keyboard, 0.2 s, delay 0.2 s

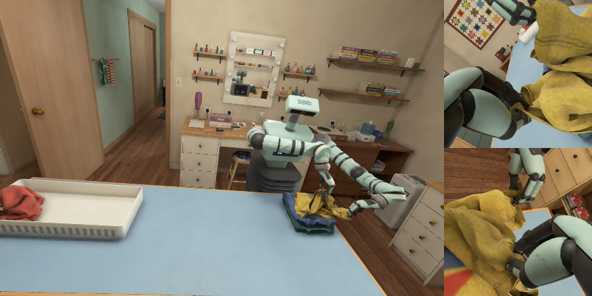R 548 531 798, -9 98 15, 53 18 -83, 0, tips 13 39 101, 19 47 105, 4 45 104. L 663 587 706, -37 93 -7, 91 37 17, 0, tips 14 -39 102, 19 -49 105, 6 -41 102. Base. Camera 1514, 5 41 91, 99 -11 0

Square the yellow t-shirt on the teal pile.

L> a7 f11 w6 e1
